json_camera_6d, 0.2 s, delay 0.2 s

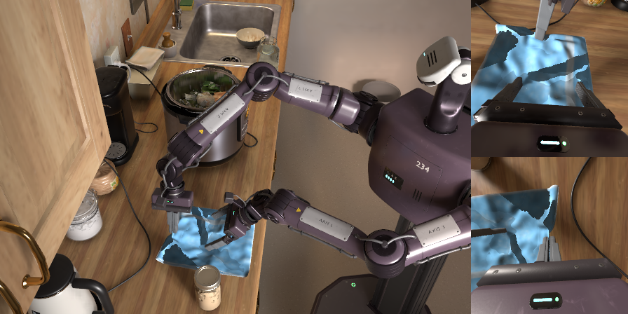R -181 207 1437, -4 88 47, -99 -10 10, 2. L -67 220 1467, -74 43 52, 13 -67 73, 110. Camera 2079, 0 -74 -67
{"right": {"position": [-0.181, 0.207, 1.437], "rotation": [-0.136, 0.459, -0.878, -0.990, -0.098, 0.102], "gripper": 0.002}, "left": {"position": [-0.067, 0.220, 1.467], "rotation": [-0.662, -0.606, -0.441, 0.125, -0.670, 0.732], "gripper": 0.110}}

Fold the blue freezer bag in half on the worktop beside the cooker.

{"right": {"position": [-0.181, 0.206, 1.436], "rotation": [-0.137, 0.460, -0.878, -0.990, -0.097, 0.103], "gripper": 0.001}, "left": {"position": [-0.067, 0.223, 1.469], "rotation": [-0.665, -0.604, -0.439, 0.125, -0.670, 0.732], "gripper": 0.110}}
